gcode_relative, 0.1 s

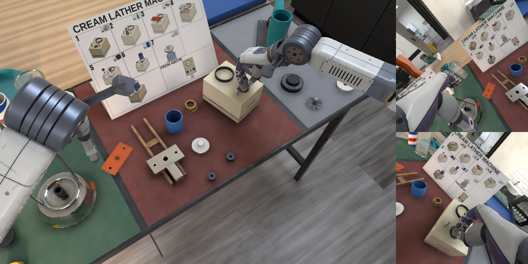R 657 -365 130, 3 4 -100, 97 26 4, 2, tips 16 40 124, 24 58 125, 6 55 125, -10 43 56, -22 42 51. L 604 103 309, 0 0 -100, -100 0 0, 96, tips 15 12 123, 21 -106 124, 4 -106 125, -13 -107 122, -28 -104 102. Camera 227 82 794, 45 -29 -84, -54 -84 0

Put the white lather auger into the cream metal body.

T1 G91 G1 X0.0 Y0.0 Z-1.2 A0.0 B0.0 C0.0 S0.0
